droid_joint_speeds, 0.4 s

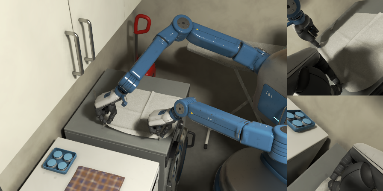R joints -62 144 45 77 82 -56 79, 939 -393 893, 1 3 -100, 84 -55 0, 0, tips 22 56 174, 24 75 176, 9 64 89, -14 61 80, -31 60 72. L joints 107 14 -106 91 89 -44 27, 734 -179 898, 2 1 -100, -57 82 0, 0, tips 22 -55 176, 24 -75 177, 10 -64 89, -15 -61 80, -31 -59 72. Torso joints 204. Camera 1300 740 2044, -35 -68 -64, -89 46 0

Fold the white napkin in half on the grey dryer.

[0.00, 0.00, 0.00, 0.00, 0.00, 0.00, 0.00, 1.00, 0.000, 0.000, 0.000, 0.000, 0.000, 0.000, 0.000, 0.000, 0.000, 0.000, 0.000, 0.000, 0.000, 0.000, 0.000, 0.00, 0.00, 0.00, 0.00, 0.00, 0.00, 0.00, 1.00, 0.000, 0.000, 0.000, 0.000, 0.000, 0.000, 0.000, 0.000, 0.000, 0.000, 0.000, 0.000, 0.000, 0.000, 0.000, 0.000]
